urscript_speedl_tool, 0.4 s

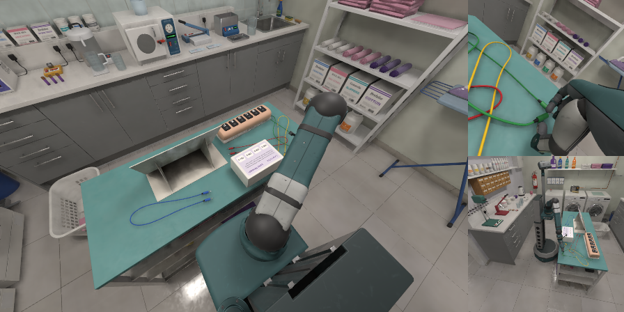R 401 775 662, -11 98 15, 71 -3 70, 13, tips 18 27 106, 17 66 108, 7 44 74. Base. Head -31 53. Camera 812, 0 80 60, 100 0 0

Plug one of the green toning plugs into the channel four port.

speedl(in_tool([-0.005, 0.030, -0.005, -0.23, -0.76, -1.08]), a=5)
rq_move(221)
set_thumb([0.000, 0.000, 0.000])
set_index([0.000, 0.000, 0.000])
set_middle([0.000, 0.000, 0.000])
set_base([0.000, 0.000, 0.000])
set_head([0.00, 0.00])
